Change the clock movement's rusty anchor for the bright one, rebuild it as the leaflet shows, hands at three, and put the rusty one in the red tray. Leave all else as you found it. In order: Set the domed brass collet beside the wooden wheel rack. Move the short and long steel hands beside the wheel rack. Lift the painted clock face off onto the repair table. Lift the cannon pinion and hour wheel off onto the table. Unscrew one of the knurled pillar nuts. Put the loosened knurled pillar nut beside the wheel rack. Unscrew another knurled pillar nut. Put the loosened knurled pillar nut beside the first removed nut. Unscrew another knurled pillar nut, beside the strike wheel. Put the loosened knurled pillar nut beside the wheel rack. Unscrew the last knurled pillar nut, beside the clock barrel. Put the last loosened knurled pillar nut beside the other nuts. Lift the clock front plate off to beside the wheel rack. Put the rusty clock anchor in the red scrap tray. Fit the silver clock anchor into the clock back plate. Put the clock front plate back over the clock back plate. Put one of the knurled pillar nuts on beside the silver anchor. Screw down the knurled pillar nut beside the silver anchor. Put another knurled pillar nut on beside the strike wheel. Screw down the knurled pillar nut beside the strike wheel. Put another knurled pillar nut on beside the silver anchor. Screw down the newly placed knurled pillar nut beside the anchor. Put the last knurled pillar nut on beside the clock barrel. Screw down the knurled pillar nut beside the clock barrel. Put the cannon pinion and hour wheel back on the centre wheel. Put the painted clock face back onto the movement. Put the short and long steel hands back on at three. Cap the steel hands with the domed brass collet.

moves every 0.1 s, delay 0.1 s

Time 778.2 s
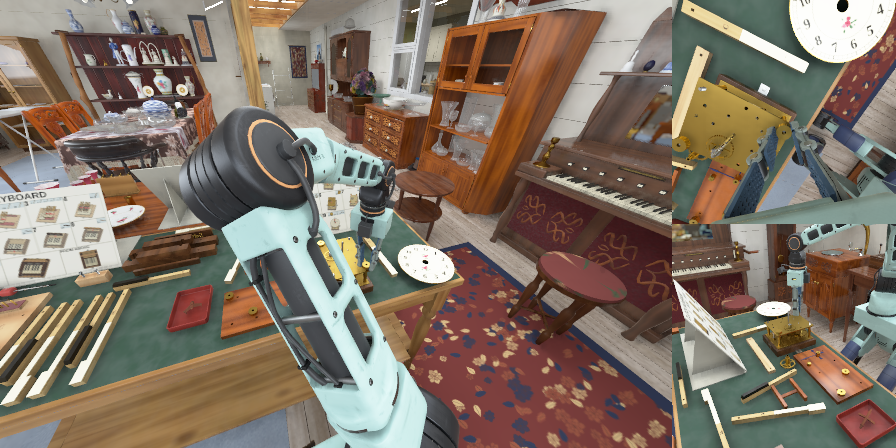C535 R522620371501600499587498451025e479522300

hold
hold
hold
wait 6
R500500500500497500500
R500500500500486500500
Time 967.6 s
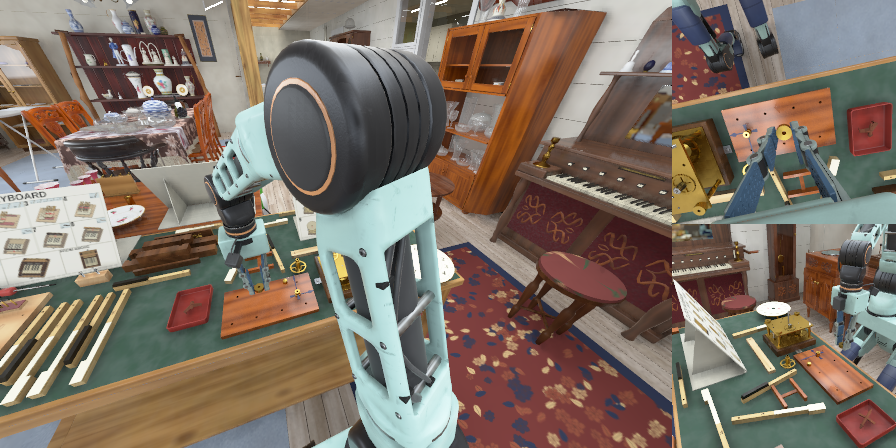C535 R451616349498600500406498465025e503510289

R538481511
R539483511
R539487511
R539491512
R540494513
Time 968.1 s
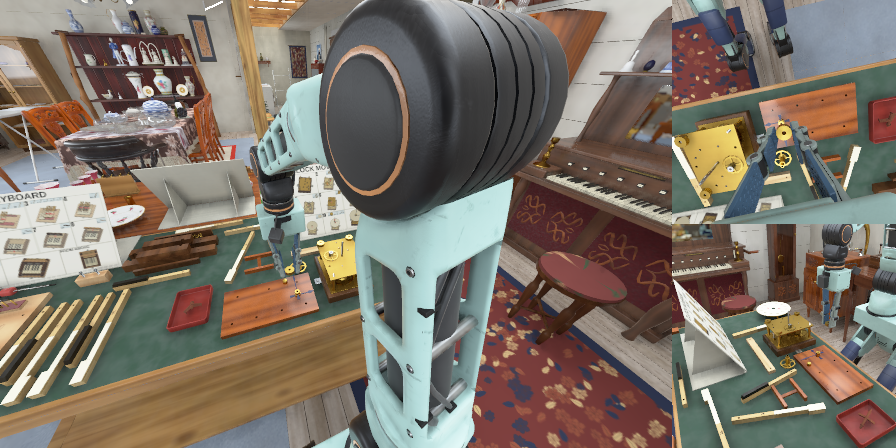C535 R472607355498600499406498465025e512507282

R540496514
R540498514
R536504512
R530511509
R519517506
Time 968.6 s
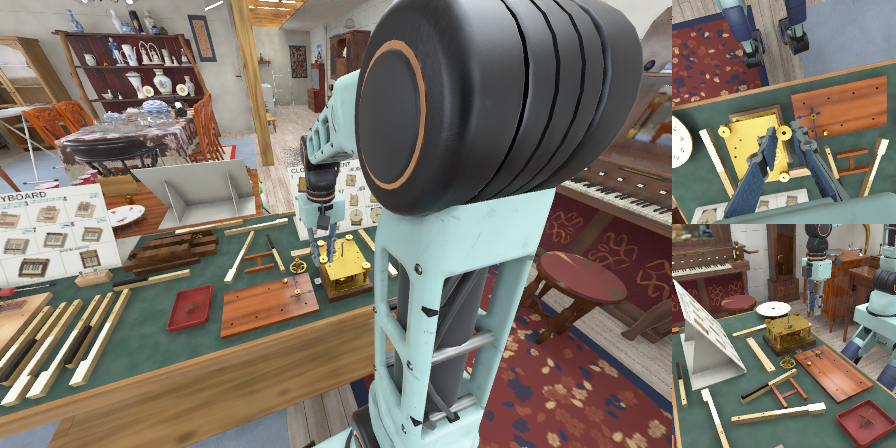C535 R492605361498600499406498465025e516506282

R509520503
R503519501
R501515500
R500510499
R500505499
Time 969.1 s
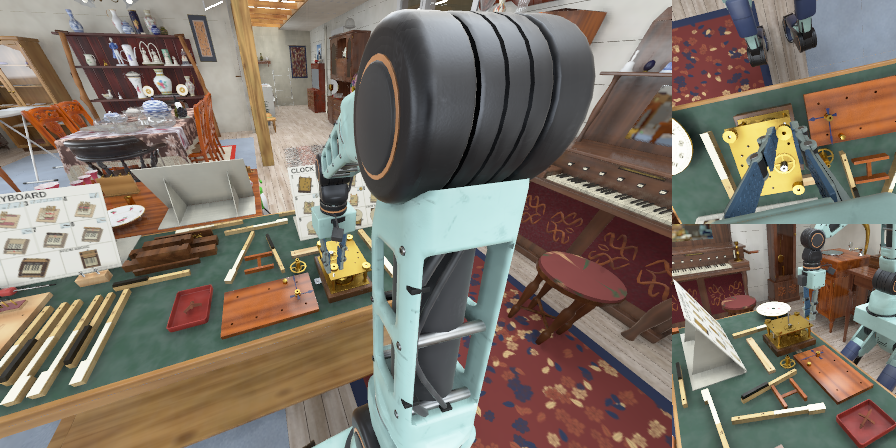C535 R499615363499600499406498465025e515507286

hold
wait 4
R499500500
R499501500
R499502499
R500502499
